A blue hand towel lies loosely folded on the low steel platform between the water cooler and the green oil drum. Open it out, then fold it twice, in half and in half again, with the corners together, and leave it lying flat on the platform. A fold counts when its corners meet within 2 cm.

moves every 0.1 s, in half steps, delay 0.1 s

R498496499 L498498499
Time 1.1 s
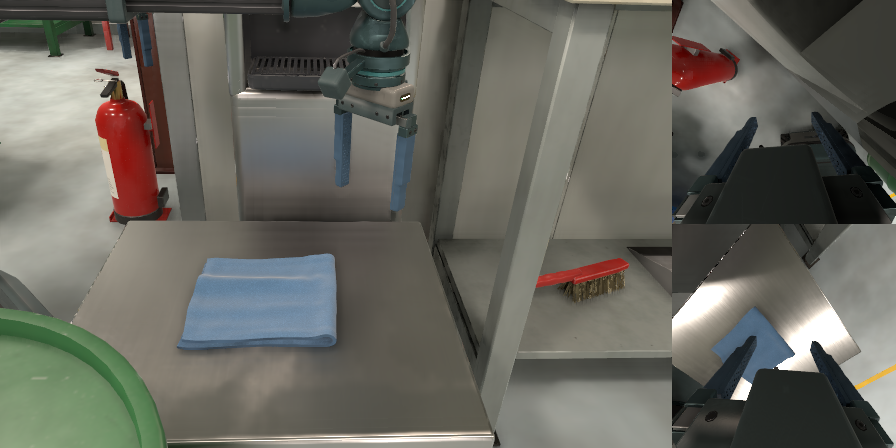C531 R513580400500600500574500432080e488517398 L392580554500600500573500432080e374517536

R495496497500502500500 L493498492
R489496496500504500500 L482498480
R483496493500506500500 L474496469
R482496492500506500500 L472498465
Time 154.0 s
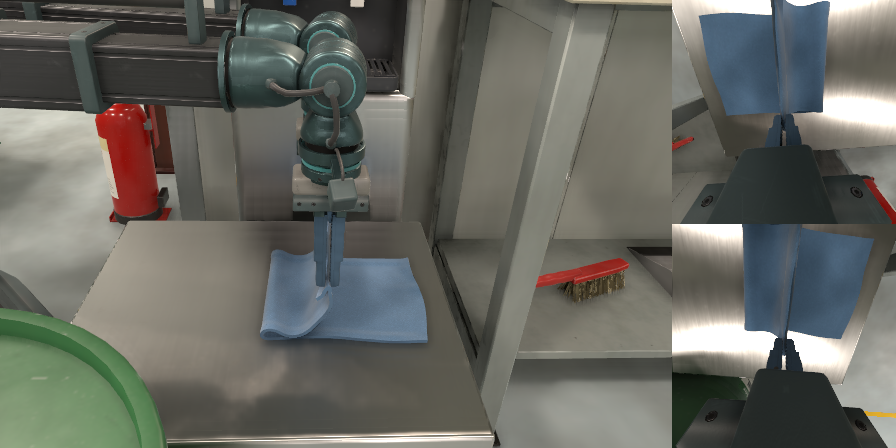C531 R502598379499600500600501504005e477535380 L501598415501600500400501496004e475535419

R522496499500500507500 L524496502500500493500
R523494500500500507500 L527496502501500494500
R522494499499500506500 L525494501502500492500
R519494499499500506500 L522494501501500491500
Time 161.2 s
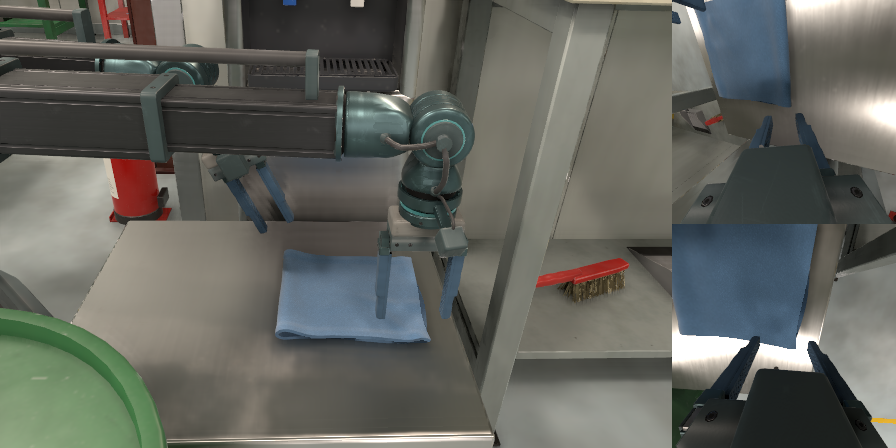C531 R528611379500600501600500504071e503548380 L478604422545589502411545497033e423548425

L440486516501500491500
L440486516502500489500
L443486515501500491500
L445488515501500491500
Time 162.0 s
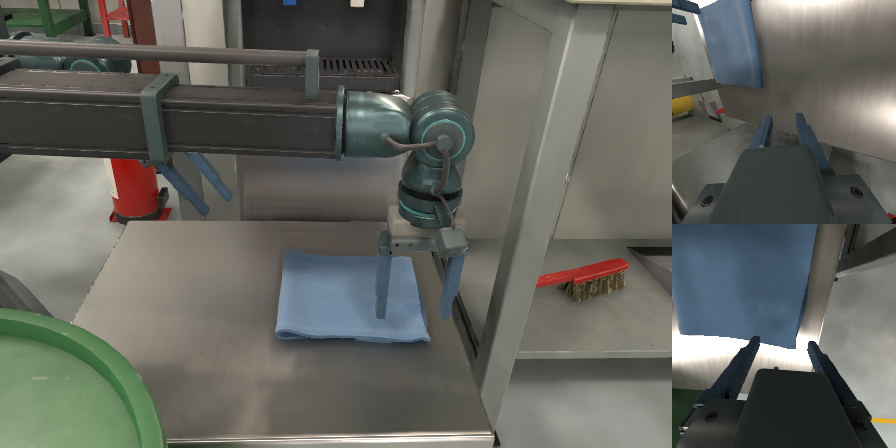C531 R528611379500600501600500504071e503548380 L455600429556583502417556497033e395548431

L478494506
L492496502
hold
hold
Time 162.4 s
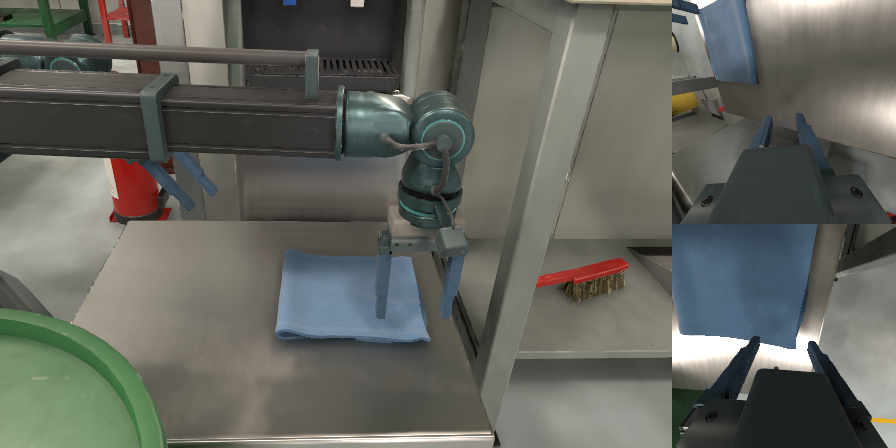C531 R528611379500600501600500504071e503548380 L453599430557582502418557497033e392548431

hold
hold
R496496502500506500506
R493496505500514500500
R491496508500518500500
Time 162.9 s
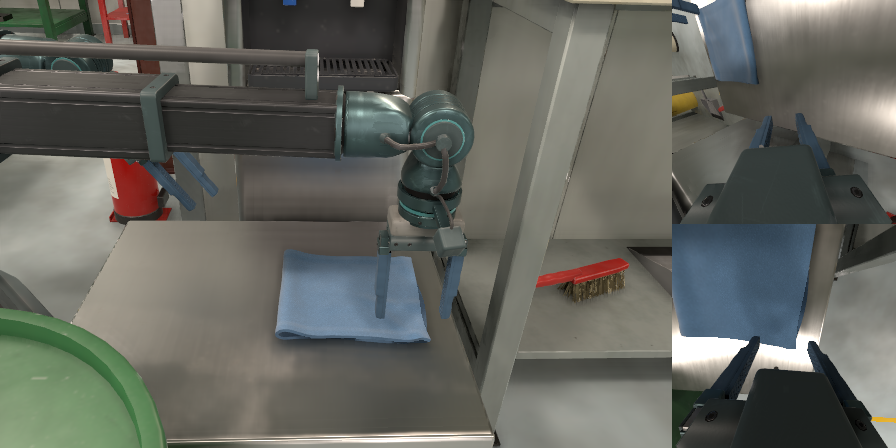C531 R527611380500600501600500499076e502548380 L453599430557582502418557497033e392548431

R491496508500520500500
R490496510500522500500
R490496510500524500500
R489496512498526499500
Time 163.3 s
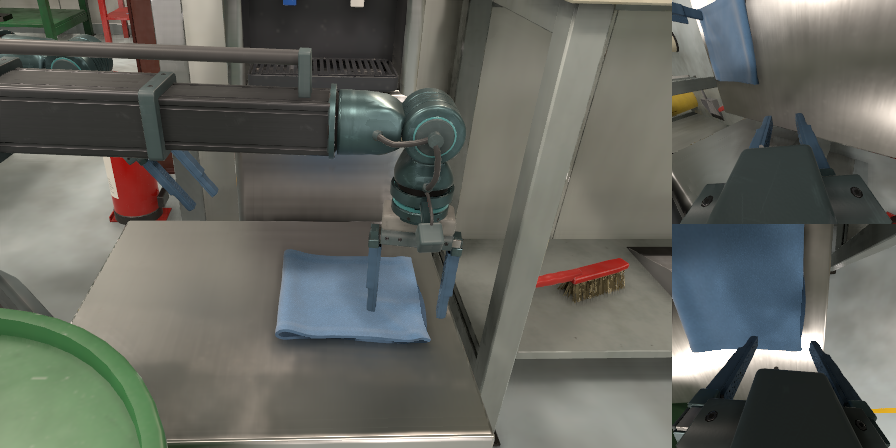C531 R525611382500600500598500481077e501548382 L453599430557582502418557497033e392548431

R487496511498526499500
R486496513500528500500
R487496511500530500500
R486496513500532500500
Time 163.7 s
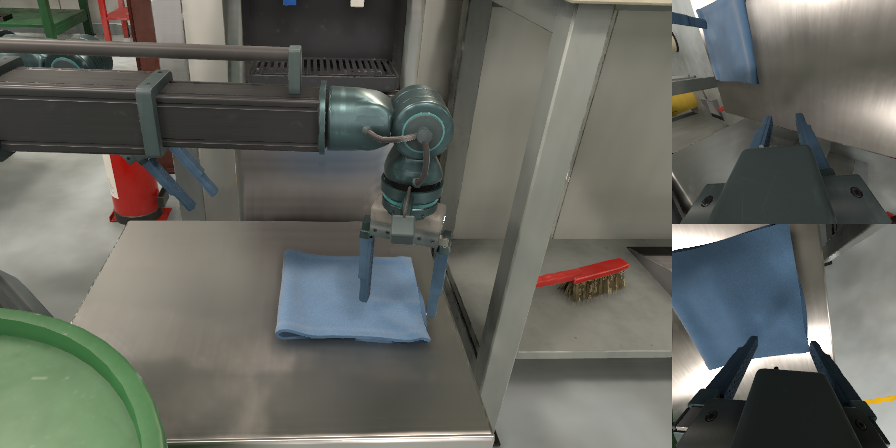C531 R523611384500600500593500464077e498548384 L453599430557582502418557497033e392548431

R486496513500532500500
R485496514500532500500
R485496514500532500500
R482496515501534498500
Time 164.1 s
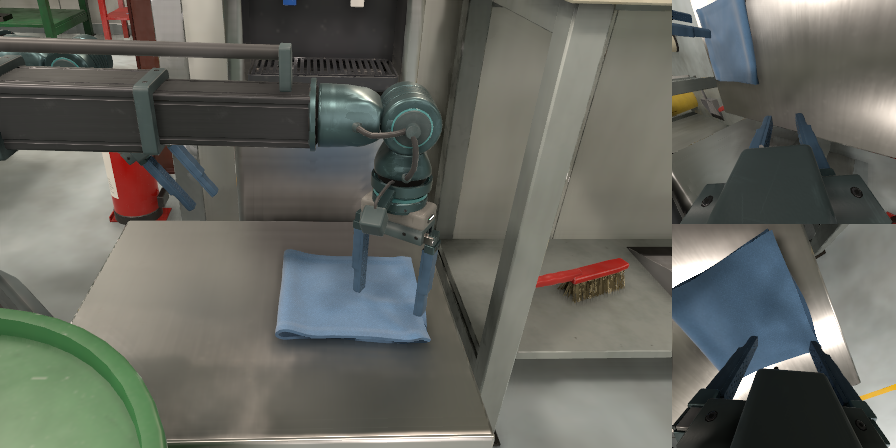C531 R520611387500600500582500443077e495548387 L453599430557582502418557497033e392548431

R482496515501534498500
R483496513500534500500
R485496514500534500500
R485496514500534500500
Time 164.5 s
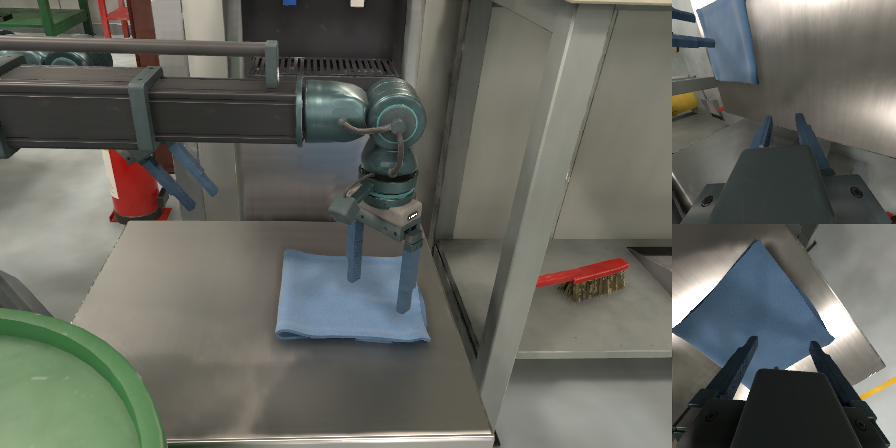C531 R516611390501600500563499422077e492548389 L453599430557582502418557497033e392548431

R485496514500534500500
R486496513500534500500
R484496512500532500500
R486496513500530500500
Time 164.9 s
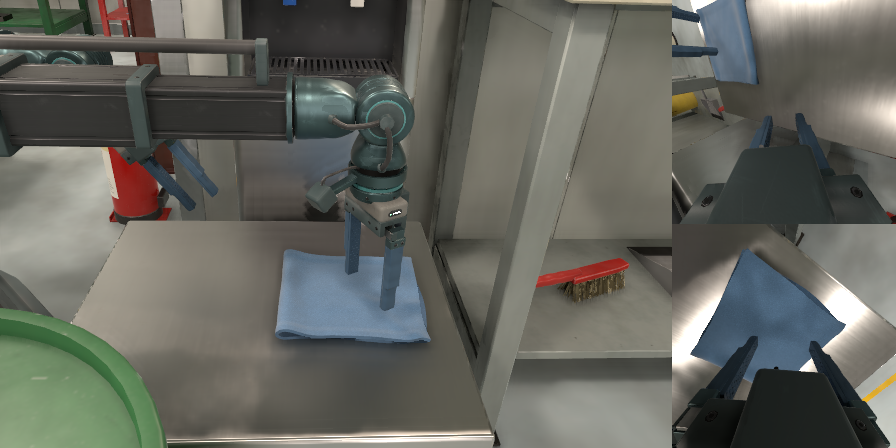C531 R514611392500600500545499411077e489548392 L453599430557582502418557497033e392548431

R486496513500530500500
R486496513500530500500
R487496511500528500500
R490496510500526500500
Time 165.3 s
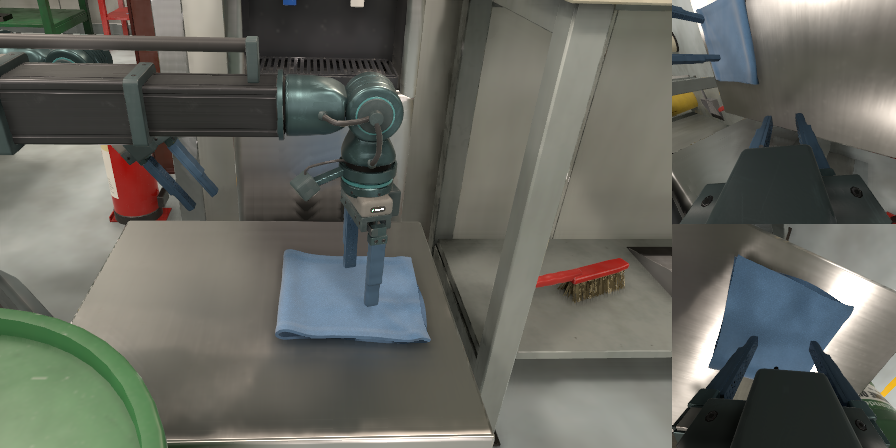C531 R511611395500600499522499403077e486548394 L453599430557582502418557497033e392548431

R490496510500524500500
R490496510500522500500
R491496508500522500500
R492496507501520498500
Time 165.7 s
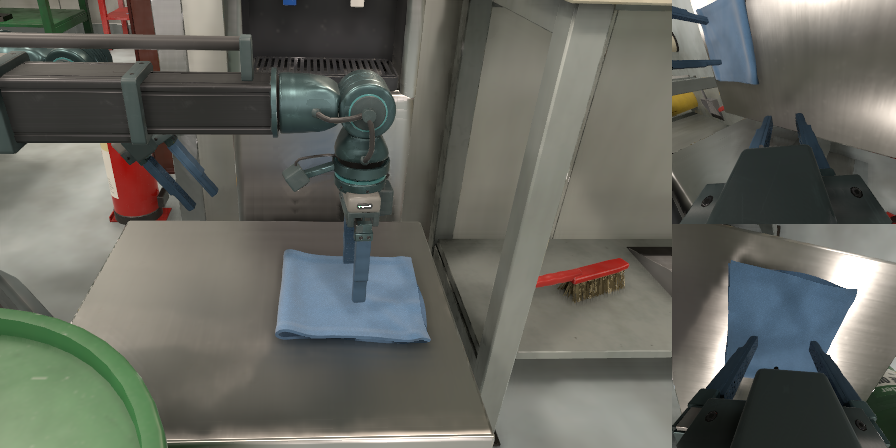C531 R509611397500600499508499400077e484548395 L453599430557582502418557497033e392548431

R492496507501516498500
hold
hold
hold
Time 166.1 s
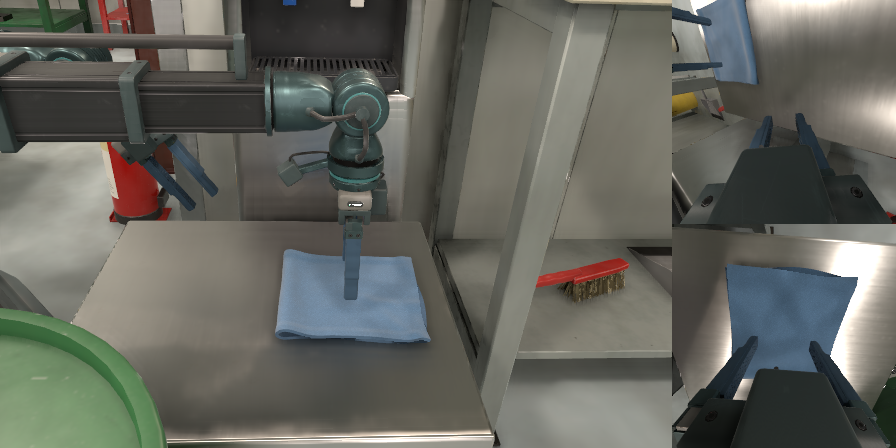C531 R509611398501600500501500400077e483548396 L453599430557582502418557497033e392548431

R498502499 L497500501
R497514501e502518501 L497514501e498518499
R497530501e502534501 L500530500e500534500
R500538500e502540501 L500538500e500540500
R500532500e503536499 L498532499e498536499
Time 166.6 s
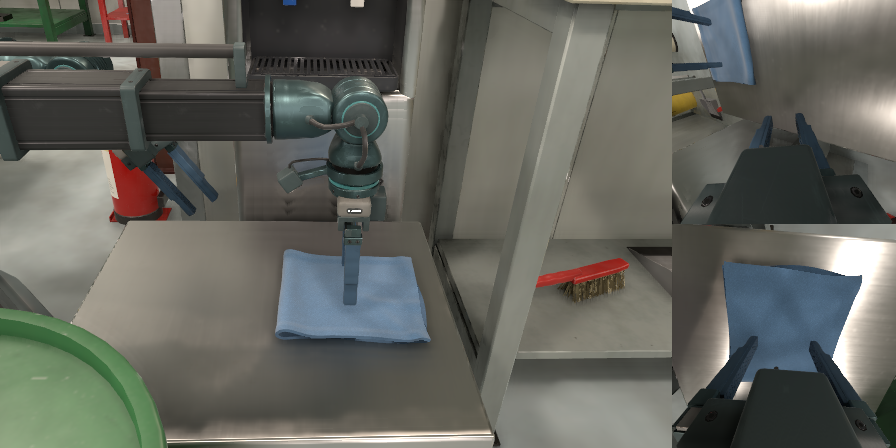C531 R508617398501600500501500400077e483553396 L453605430557582502418557497033e392553431

R500516500e503520499 L497516501e498520499
hold
hold
L500498500
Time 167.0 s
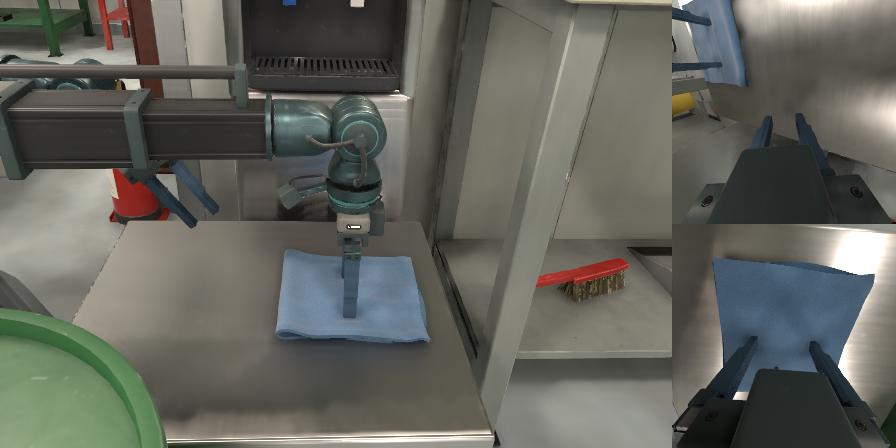C531 R508619398501600500501500400077e483556396 L452607430557582502418557497033e392556431

hold
hold
R497498501
R497498501500498500500
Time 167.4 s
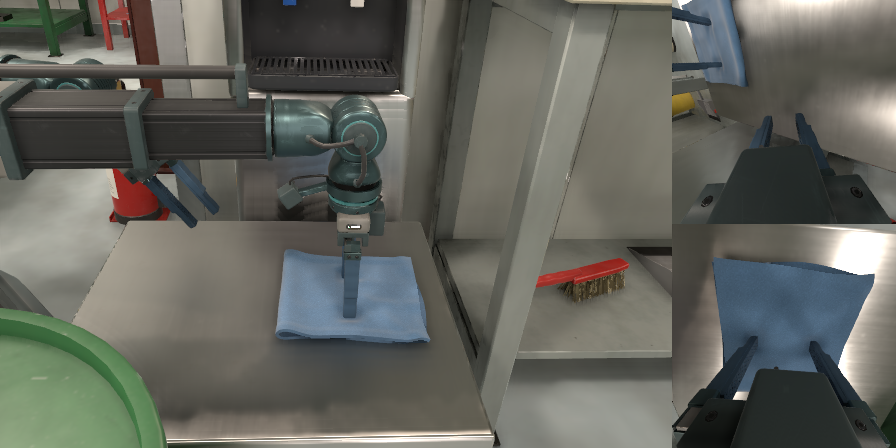C531 R508619398501600500501500400077e483556396 L452607430557582502418557497033e392556431

R496498500499494502500
R493498500499492502500
R490498501500490500500
R488498500500488500500
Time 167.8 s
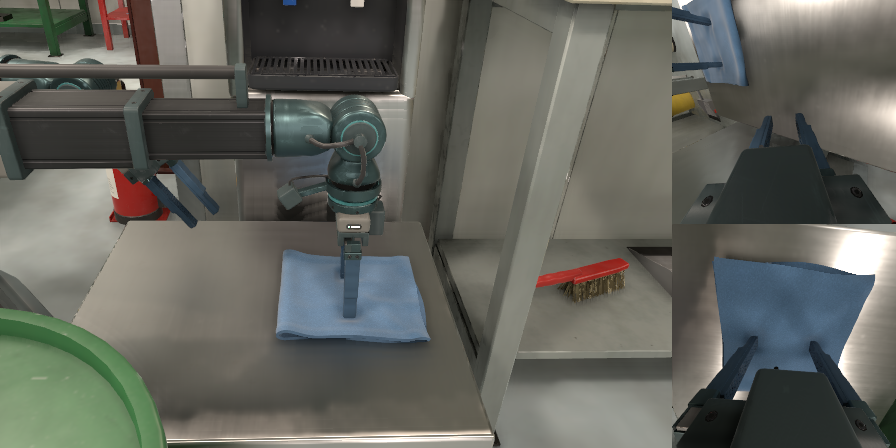C531 R508619398501600499506499400076e482556396 L452607430557582502418557497033e392556431

R485498498499484502500
R484498500499482502500
R484498500500482500500
R485498498500482500500
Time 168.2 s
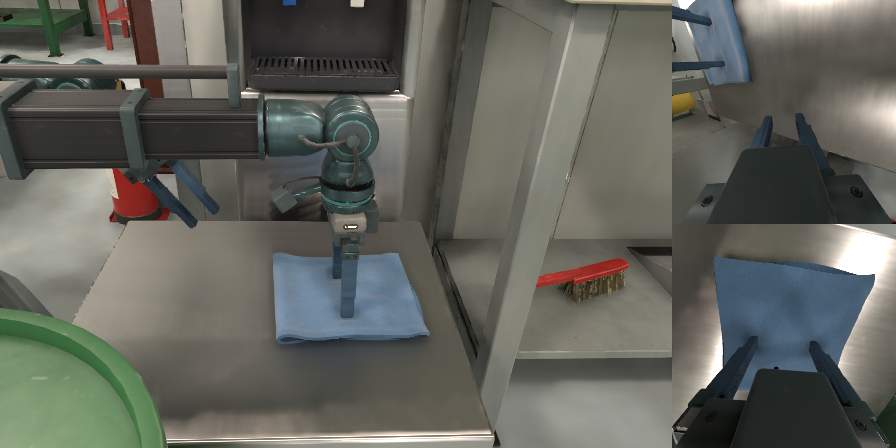C531 R505619398501600500517499401076e480556396 L452607430557582502418557497033e392556431

R485498498499482502500
R484498500499482502500
R484498500499482502500
R484498500499482502500
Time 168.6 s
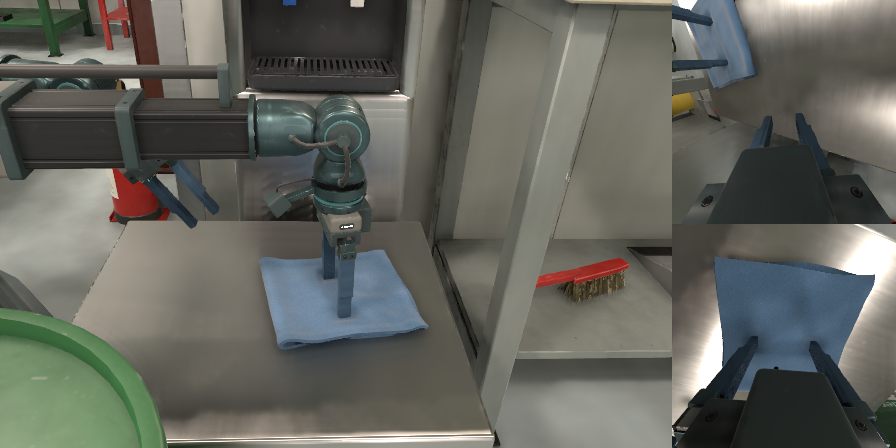C531 R503619398501600500529499404076e477556396 L452607430557582502418557497033e392556431

R485498498499482502500
R484498500499480502500
R484498500499480502500
R482498499499482502500
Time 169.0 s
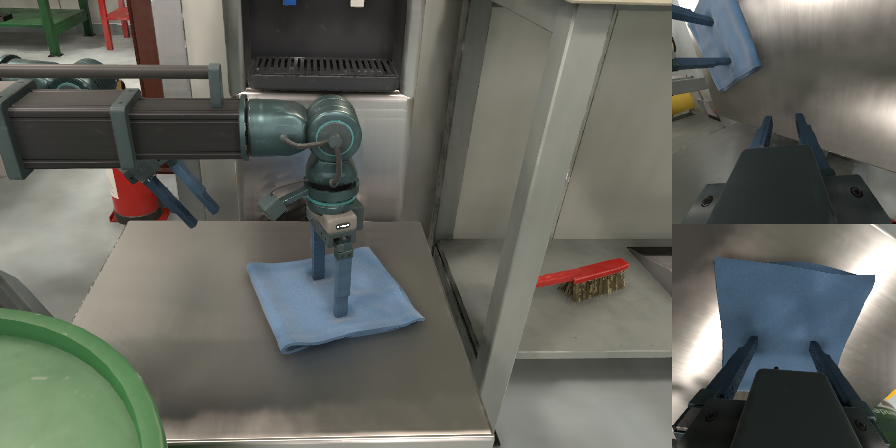C531 R500619398501600500542499409076e475556396 L452607430557582502418557497033e392556431

R484498500500482500500
R484498500500482500500
R484498500499482502500
R484498500499482502500
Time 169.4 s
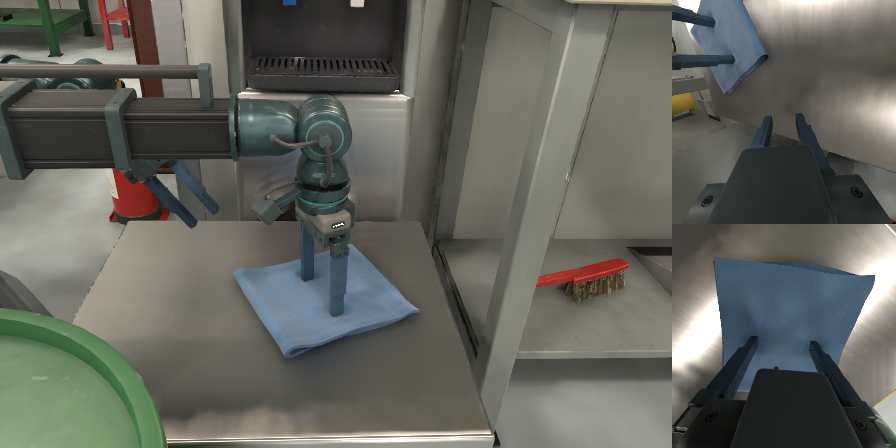C531 R498619397501600500551499414076e473556395 L452607430557582502418557497033e392556431

R488498500499486502500
hold
hold
R493498500500494500500
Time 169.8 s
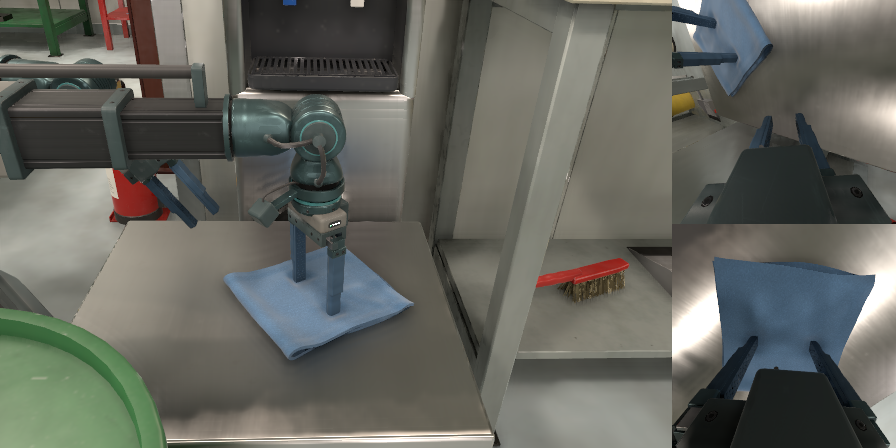C531 R497619397501600500558499418077e472556395 L452607430557582502418557497033e392556431

R488498500500488500500
R487498499500484500500
R485498498499484502500
R485498498499482502500
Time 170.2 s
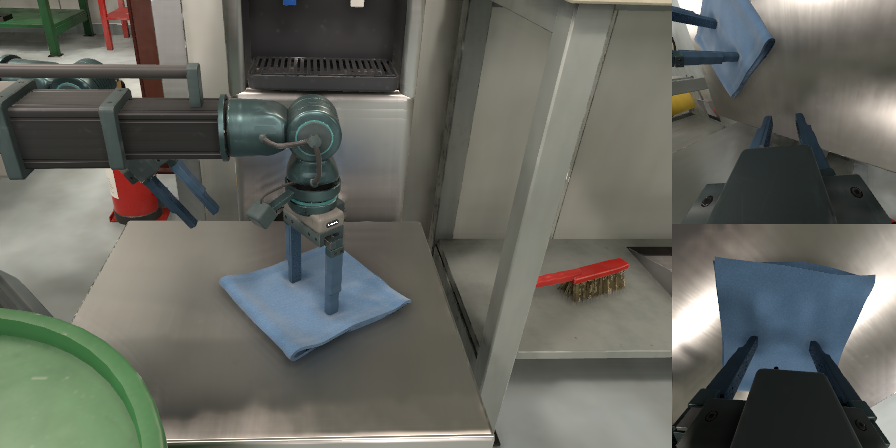C531 R495619397501600500564499423076e470556395 L452607430557582502418557497033e392556431

R485498498500482500500
R485498498500482500500
R484498500499482502500
R484498500499482502500
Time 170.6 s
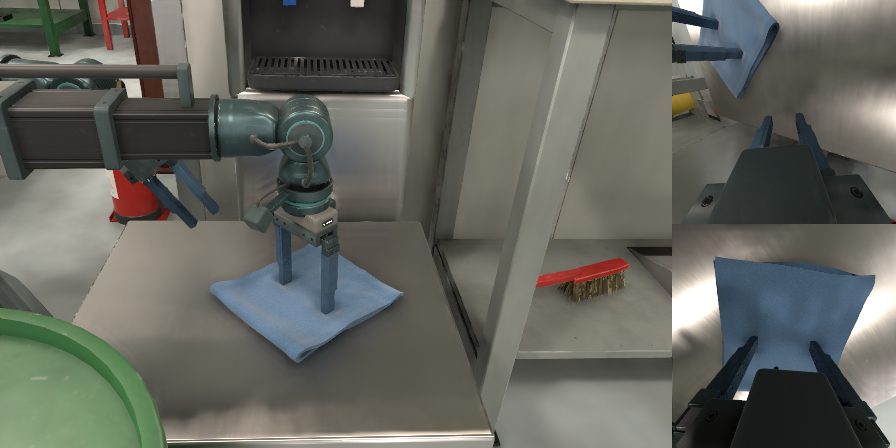C531 R493619397501600500573499432076e467556395 L452607430557582502418557497033e392556431

R484498500500482500500
R484498500500482500500
R486498501499482502500
R486498501499482502500
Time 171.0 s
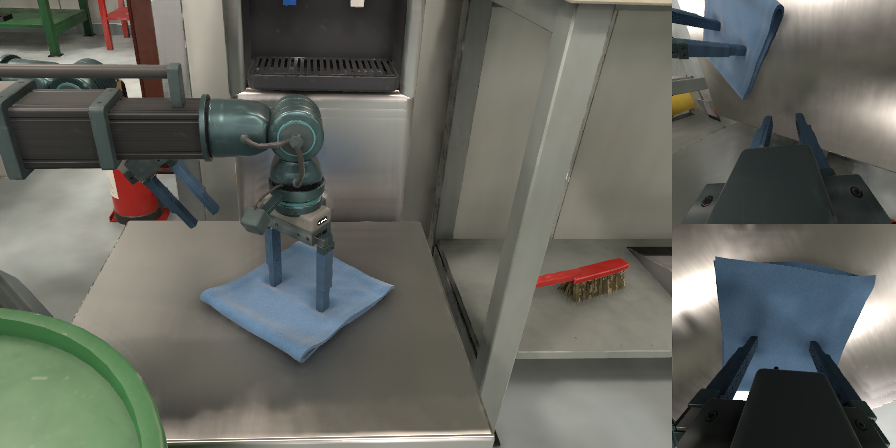C531 R490619397501600500581499441076e465556395 L452607430557582502418557497033e392556431

R486498501500482500500
R484498500500480500500
R484498500499480502500
R485498498499482502500
